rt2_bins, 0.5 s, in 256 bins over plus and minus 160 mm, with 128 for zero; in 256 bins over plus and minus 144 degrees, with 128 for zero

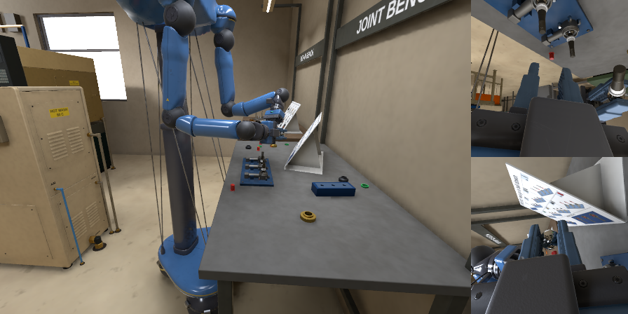R 457 -27 213, 55 81 -20, 2 -25 -97, 23. L 375 48 197, -18 -58 -79, 86 -49 16, 28. Base. Camera 568 -1009 424, -31 90 -31, 95 33 0

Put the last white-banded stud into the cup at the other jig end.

0 92 135 140 139 129 126 255 140 143 144 104 145 135 179 128 128 128
